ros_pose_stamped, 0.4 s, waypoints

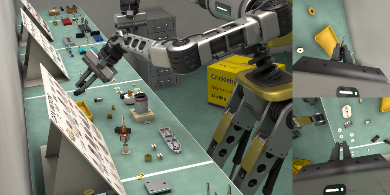R 367 -234 191, 0 0 -100, 100 -1 0, 11. L 594 -77 126, 69 -24 -68, 50 -52 69, 11. Base. Camera 761 1381 642, -24 -90 -37, -96 28 -8
right_pose: {position: {x: 0.3667, y: -0.2337, z: 0.1911}, orientation: {x: -0.711, y: -0.703, z: 0.002, w: 0.000}}
right_gripper: {position: 0.0113}
left_pose: {position: {x: 0.5945, y: -0.0769, z: 0.1257}, orientation: {x: 0.824, y: 0.402, z: 0.281, w: 0.284}}
left_gripper: {position: 0.0114}
base: {forward: 0.0000, left: 0.0000, turn_left: 0.000}

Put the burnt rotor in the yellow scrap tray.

right_pose: {position: {x: 0.3666, y: -0.2337, z: 0.1911}, orientation: {x: -0.711, y: -0.703, z: 0.002, w: 0.000}}
right_gripper: {position: 0.0005}
left_pose: {position: {x: 0.6153, y: -0.0886, z: 0.0841}, orientation: {x: 0.765, y: 0.551, z: 0.214, w: 0.257}}
left_gripper: {position: 0.0000}
